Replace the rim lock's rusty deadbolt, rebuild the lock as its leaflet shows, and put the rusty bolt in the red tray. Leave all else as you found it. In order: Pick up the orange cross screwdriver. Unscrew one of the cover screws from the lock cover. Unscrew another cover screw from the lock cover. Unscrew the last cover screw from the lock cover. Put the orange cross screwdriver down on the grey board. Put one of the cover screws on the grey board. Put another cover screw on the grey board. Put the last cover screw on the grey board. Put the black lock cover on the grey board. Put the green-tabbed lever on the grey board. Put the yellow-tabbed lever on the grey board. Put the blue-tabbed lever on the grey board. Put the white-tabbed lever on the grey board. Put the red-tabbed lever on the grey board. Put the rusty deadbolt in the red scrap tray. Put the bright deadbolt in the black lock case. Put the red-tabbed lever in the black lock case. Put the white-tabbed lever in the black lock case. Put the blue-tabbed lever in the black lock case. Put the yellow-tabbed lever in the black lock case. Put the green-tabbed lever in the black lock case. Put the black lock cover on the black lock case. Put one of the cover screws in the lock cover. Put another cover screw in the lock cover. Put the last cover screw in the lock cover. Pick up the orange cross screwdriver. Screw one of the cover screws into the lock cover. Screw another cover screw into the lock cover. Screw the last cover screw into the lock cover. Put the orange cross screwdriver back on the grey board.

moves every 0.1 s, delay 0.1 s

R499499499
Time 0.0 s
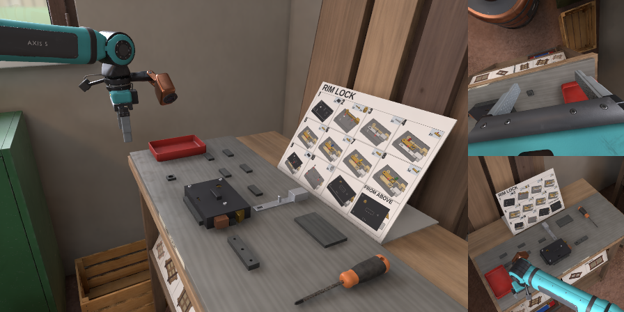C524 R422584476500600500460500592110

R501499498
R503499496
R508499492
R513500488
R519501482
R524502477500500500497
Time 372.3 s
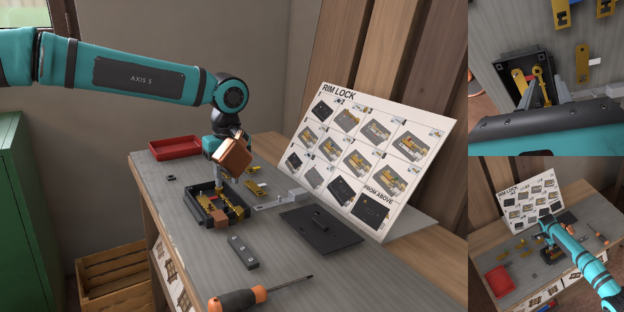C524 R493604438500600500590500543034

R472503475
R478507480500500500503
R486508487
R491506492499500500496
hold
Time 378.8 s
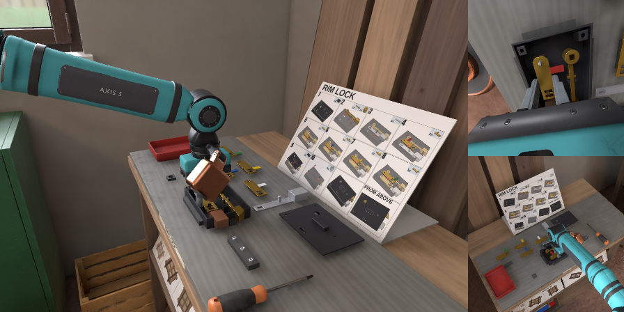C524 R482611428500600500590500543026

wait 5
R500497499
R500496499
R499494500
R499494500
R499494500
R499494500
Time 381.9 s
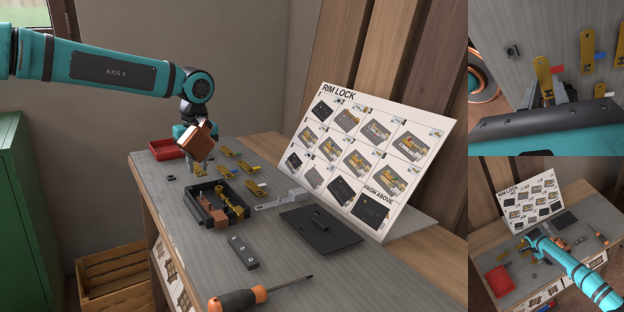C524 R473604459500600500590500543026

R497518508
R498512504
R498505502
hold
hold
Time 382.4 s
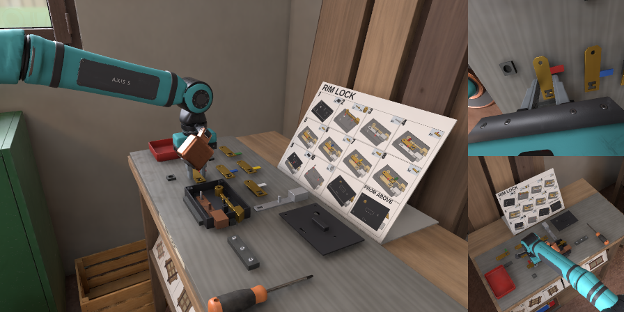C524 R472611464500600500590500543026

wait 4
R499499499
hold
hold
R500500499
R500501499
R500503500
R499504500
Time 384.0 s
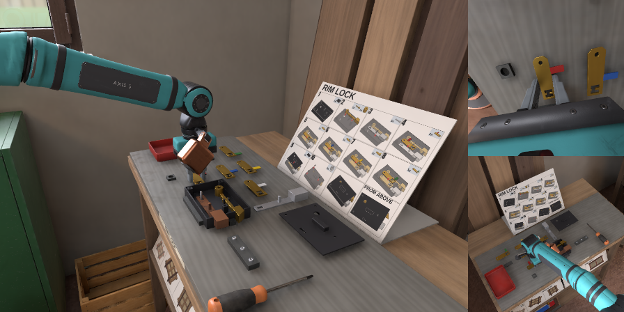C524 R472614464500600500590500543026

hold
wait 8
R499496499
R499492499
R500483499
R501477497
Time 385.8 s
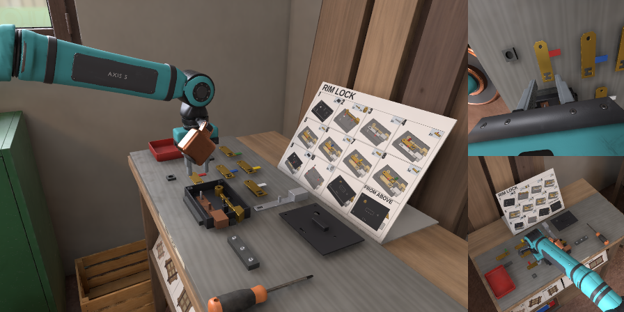C524 R474605457500600500590500543036

R514497448
R512498450
R511499452
R510500458
R508502464
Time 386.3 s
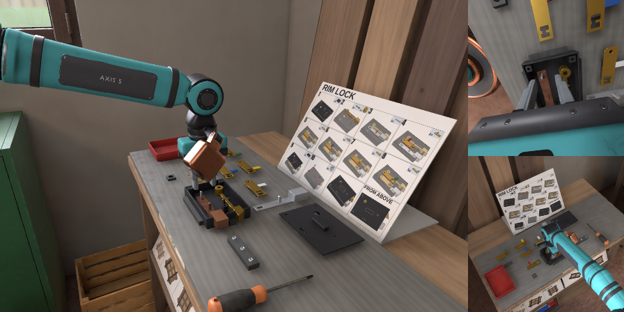C524 R481604435500600501590500543036

R506502474
R503501484
R502500492
R500499497
hold
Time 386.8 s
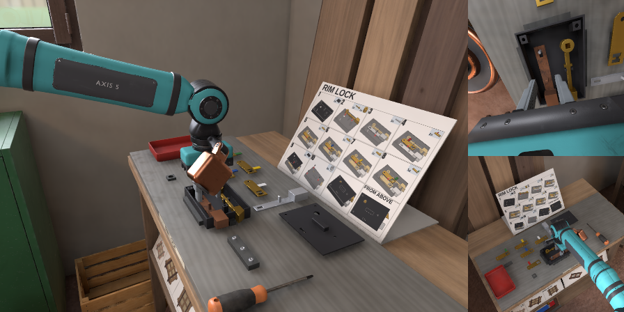C524 R484605425500600500590500543036

hold
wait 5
R500499499
R502499497500500500503
R504499492
R506500487500500500496
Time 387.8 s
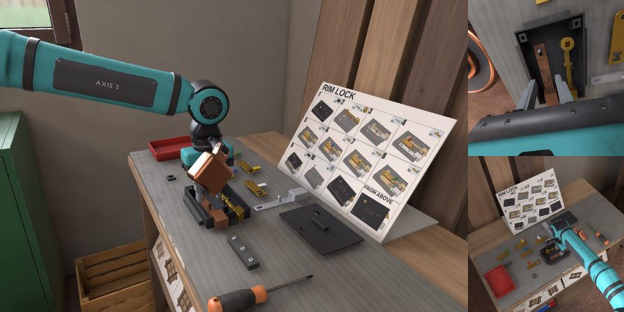C524 R484605424500600500590500543038

R508500481
R510500478
R509500478
R508501481
R505500487
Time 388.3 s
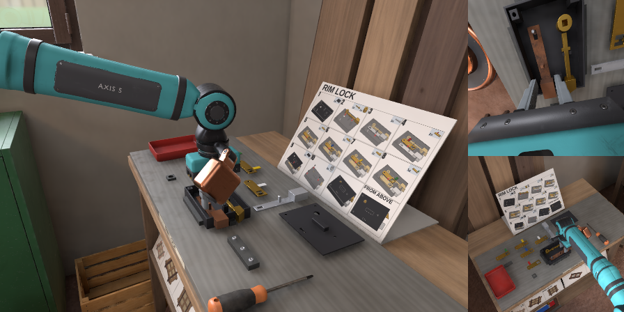C524 R488606416500600500590500543034

R503500491
hold
R500499498
hold
hold
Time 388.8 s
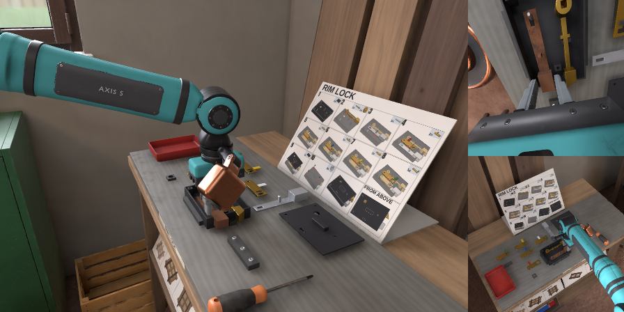C524 R490606413500600500590500543034

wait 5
R499499500
R499500500
R499502500
R499503500
R499504500
R499504500
R498505500
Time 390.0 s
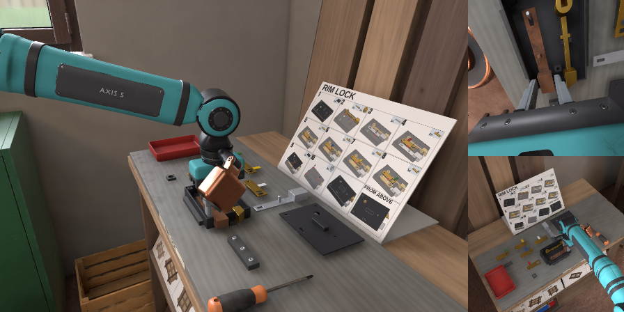C524 R490607413500600500590500543034

R498505500
R498505500
R499504500
hold
R500501500
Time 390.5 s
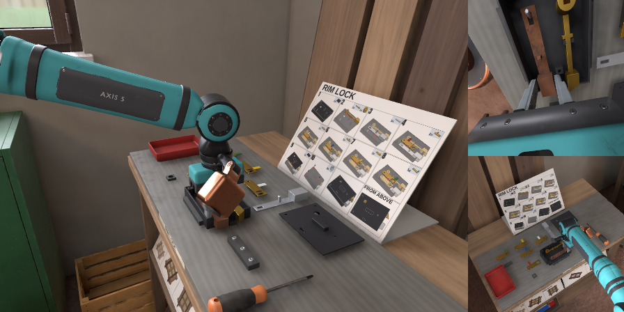C524 R490610413500600500590500543034

hold
hold
hold
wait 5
R499499500500500500466
hold
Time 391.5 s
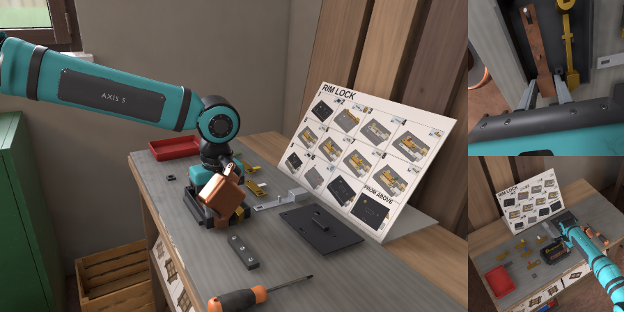C524 R490611413500600500590500543034

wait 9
R499498500
hold
R499496501
R499494501
R499493501
R499493500
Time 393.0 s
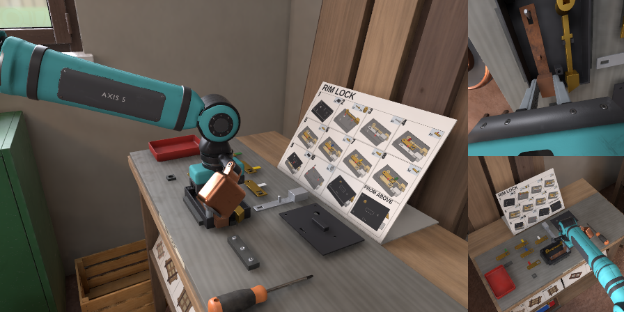C524 R490610413500600500590500543029

R499493500
R499494500
R499494500
hold
hold
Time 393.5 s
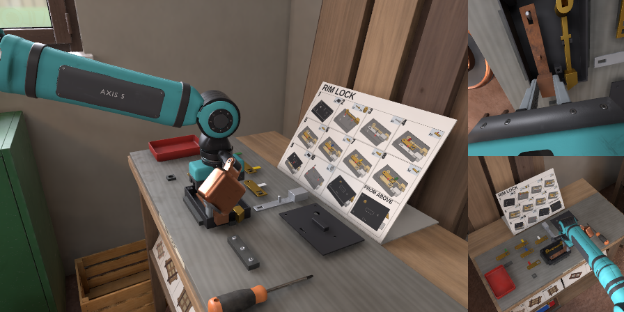C524 R490608413500600500590500543029

hold
R499497500
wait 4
R499497500
hold
R499495500
R499494499
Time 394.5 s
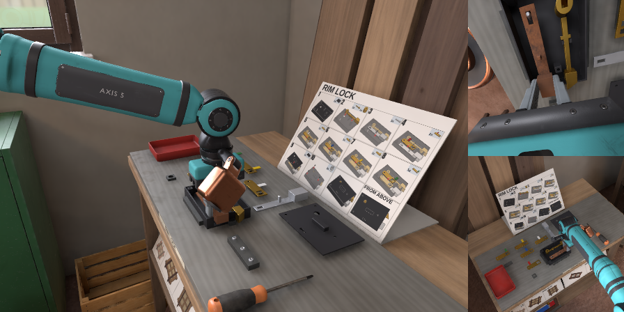C524 R490607413500600500590500543029

R499492499
R499492499
R499492500
R499492501
R499492501
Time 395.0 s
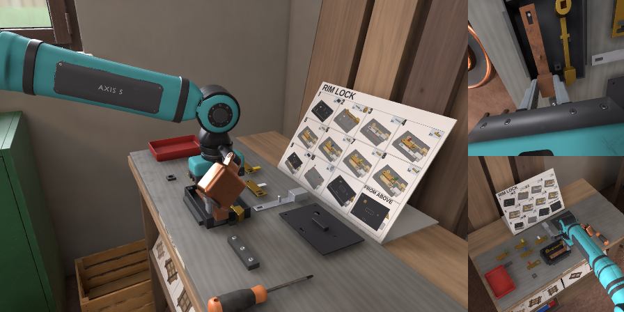C524 R490605413500600500590500543029

R499491500
R499490500
R498489502
R497486508500498500500
R495484516500495500500
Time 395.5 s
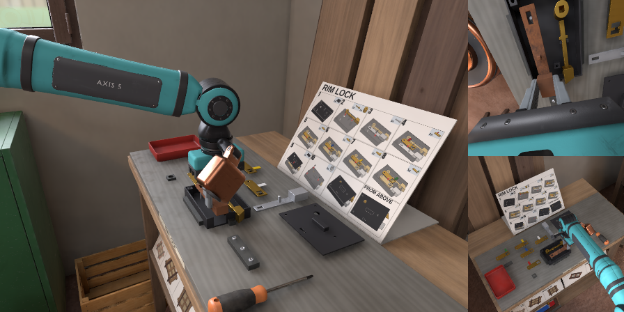C524 R489601413500600500590500543029

R491485528500490500500
R487488539500485500500
R484491548500481500500
R482492551501480500500
R481493551501480500500
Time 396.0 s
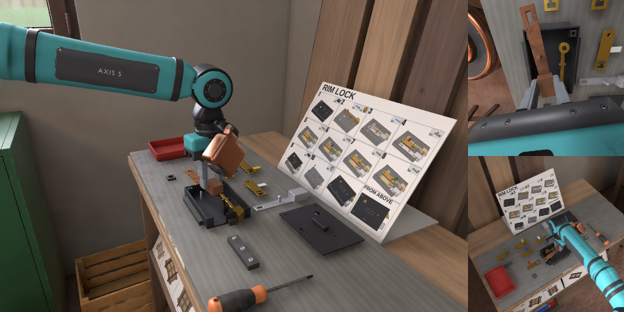C524 R485597428500600499580501560029

R481494551501480500500
R482496551501480500500
R483497550501480500500
R485498547501479500500
R487498544501479500500
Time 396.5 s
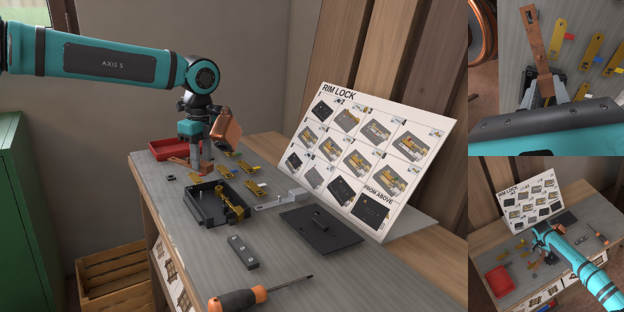C524 R477595450500600500558500582029

R489499543501479500500
R490499543501479500500
R490500543501479500500
R489500543500479500500
R488500544500479500500
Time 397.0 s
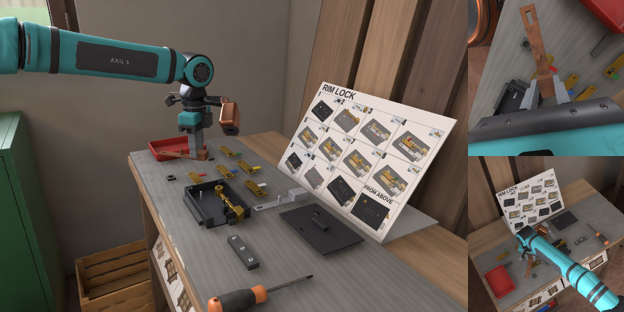C524 R472596470500600500528500596029

R488500544501479500500
R488502544501479500500
R488501544501479500500
R488501545501479500500
R489501545501479500500
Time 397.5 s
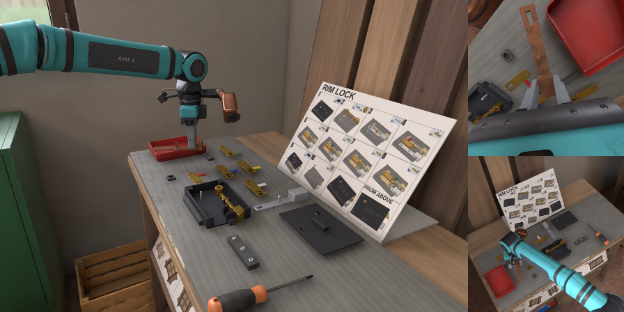C524 R467597490500600500496500600029

R489501544501479500500
R488502542500479500500
R490502541500480500500
R491503539501481500500
R492505534501487501500
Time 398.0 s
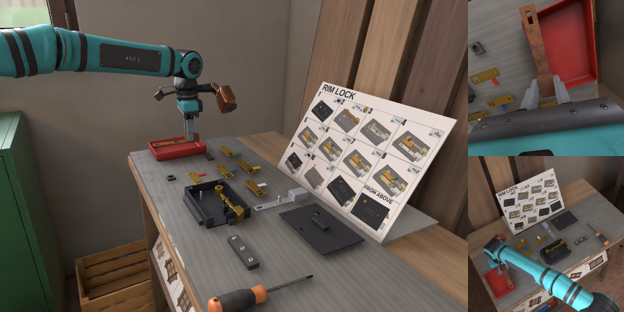C524 R462599509501600500464501593029

R492507528
R494507519
R496505512
R498502505
hold
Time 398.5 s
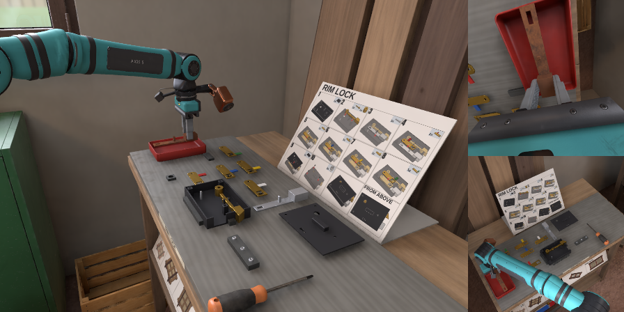C524 R460602520500600500456500590029

hold
hold
hold
hold
hold
R500497498
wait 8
R499498499
R500500499
R501503500
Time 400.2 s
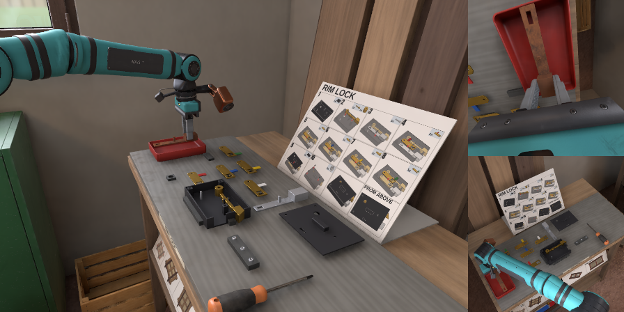C524 R460603520500600500457500590029

R502506500
R501508500
R500509499
R500509499
R500509499
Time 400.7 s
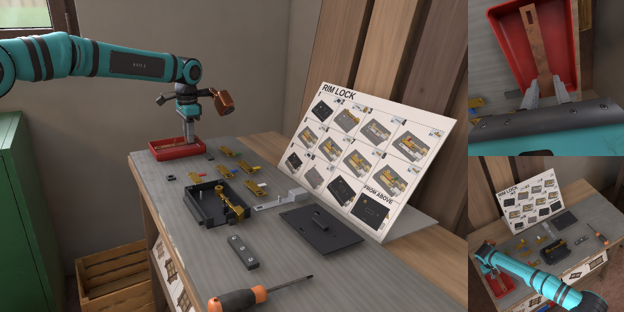C524 R460606520500600500457500590029

R500508499
R500507499
R499504499
R499502499
hold
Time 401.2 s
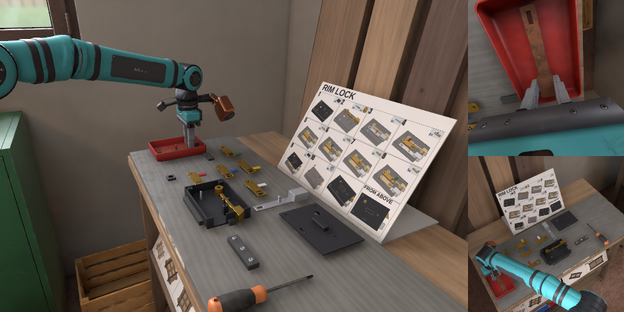C524 R461611520500600500457500590029

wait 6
R500500499
R500501499
hold
hold
hold
R500502499500500500514
R500502499500500500509
hold
hold
